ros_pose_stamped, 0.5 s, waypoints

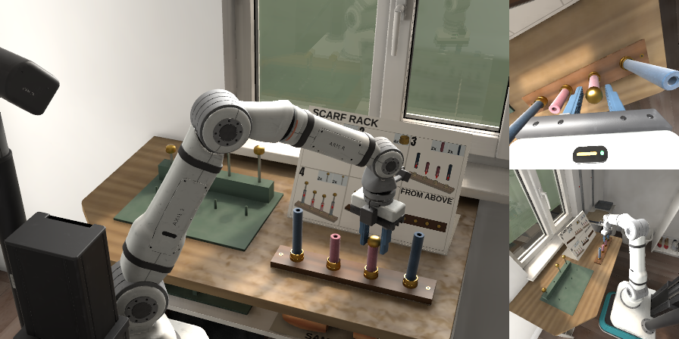R 397 -417 110, 1 0 -100, -37 -93 0, 42. Base. Camera -860 -609 1038, 81 31 -51, 35 -94 -1
pose: {position: {x: 0.3969, y: -0.4172, z: 0.1098}, orientation: {x: -0.982, y: 0.187, z: -0.004, w: 0.001}}
gripper: {position: 0.0416}
base: {forward: 0.0000, left: 0.0000, turn_left: 0.000}

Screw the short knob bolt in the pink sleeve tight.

pose: {position: {x: 0.3968, y: -0.4171, z: 0.1096}, orientation: {x: -0.994, y: 0.110, z: -0.004, w: 0.002}}
gripper: {position: 0.0454}
